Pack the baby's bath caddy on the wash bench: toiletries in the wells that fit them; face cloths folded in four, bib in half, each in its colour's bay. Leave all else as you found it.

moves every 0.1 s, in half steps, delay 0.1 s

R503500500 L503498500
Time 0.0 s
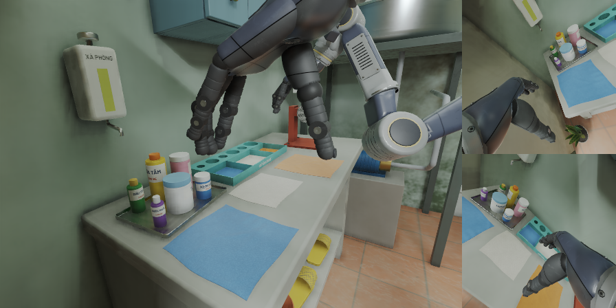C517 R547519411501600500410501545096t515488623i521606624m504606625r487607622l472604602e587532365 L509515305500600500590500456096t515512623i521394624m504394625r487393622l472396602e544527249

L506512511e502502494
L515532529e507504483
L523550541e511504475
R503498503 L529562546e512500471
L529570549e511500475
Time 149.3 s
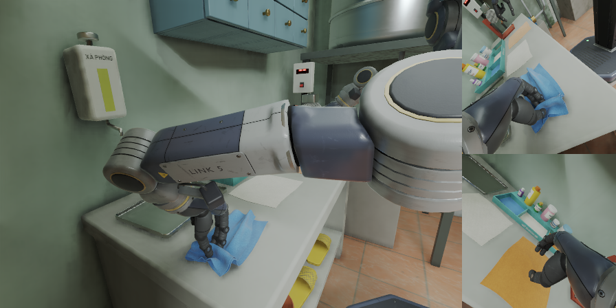C517 R576549444489599506413487548042t515518624i523575625m507575625r490540566l479539559e639532369 L488575339499600499442498418003t515464625i524446626m506446625r490460566l479461560e538511289

Lt500498499i500506499m500506500
Lt500495499i500503499m500502499
Lt501487496i498506498m499505497r500500499l500500499
Lt502478493i497508497m499508495r500500497l501500497
L503506500t503475490i496511495m499511494
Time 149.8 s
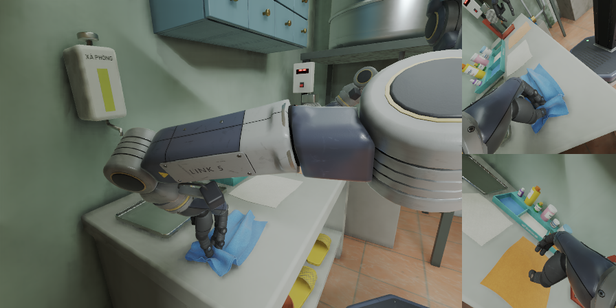C517 R576549444489599506413487548042t515518624i523575625m507575625r490540566l479539559e639532369 L488575339499600499442498418000t515463625i524449626m506449626r490460565l479461559e538511289

Lr500500497l501499497
Lr500500497l501500497
Lm497510495l501500498
Lt502476491r500500497l500500498
L506494500503500500500l500500498
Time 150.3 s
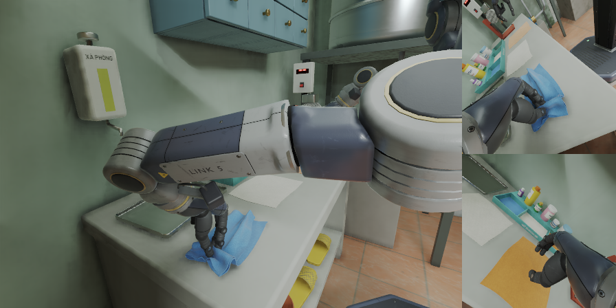C517 R576549444489599506413487548042t515518624i523575625m507575625r490540566l479539559e639532369 L488575339499600499442498418000t515463625i523449626m508449626r490460561l479461555e538511289

L509478502505500497500i498511496r500499497l500500498
L506460505508500494500l500499498
L506450508508500494500t502477491r500499498e494484492
L508464507507500495500r500499498l500499499
L504484501l500499499
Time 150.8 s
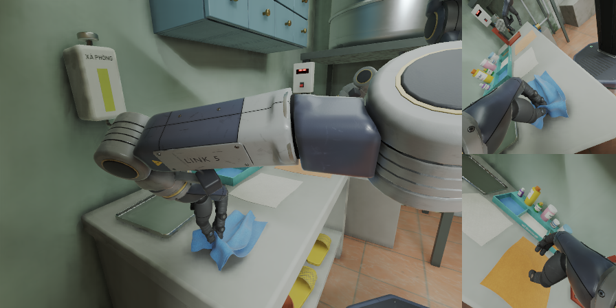C517 R576549444489599506413487548042t515518624i523575625m507575625r490540566l479539559e639532369 L490567340503600504442505418000t515462625i524450626m507449626r490459557l479460552e538510288

Lr500499499
Lr499498499l500499499
hold
hold
hold
L503470503505494497500
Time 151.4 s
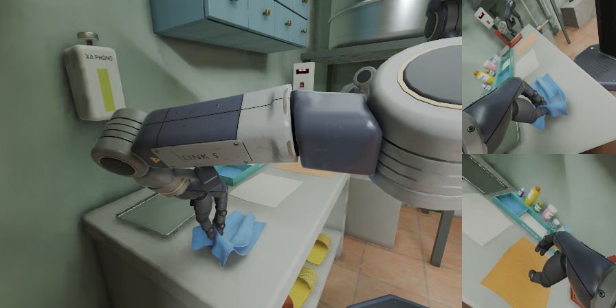C517 R576549444489599506413487548042t515518624i523575625m507575625r490540566l479539559e639532369 L490566340504600505443507418000t515462625i524450626m507449626r489457556l478458551e538509287

L503438505511488494500
L505416504515484492500
L509408505518480492500e512492474
L509408511518476492500e517496472
L510414516516470490500e520504477
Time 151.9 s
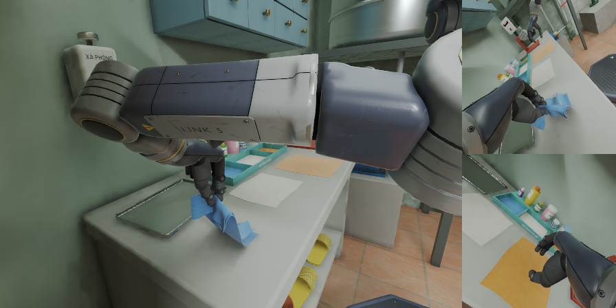C517 R576549444489599506413487548042t515518624i523575625m507575625r490540566l479539559e639533369 L491544343509597521458522412000t515462625i524450626m507449626r489457556l478458551e541508281

L511430523514464493500
L512448532508458497500
L511462539504456498500
L510472543501456498500
L512476553496454499500e522514493
